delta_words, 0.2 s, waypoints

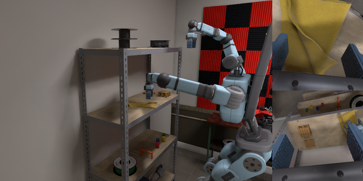R 458 15 1631, 0 100 0, -55 0 -83, 94. L 114 436 1606, -1 100 -5, -24 -5 -97, 94. Camera 1621, 0 23 97, 100 0 0

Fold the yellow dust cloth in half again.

R right 0 L left 60 up 18 near 46 tipaway 2 ccw 6 tipright 1 open 1
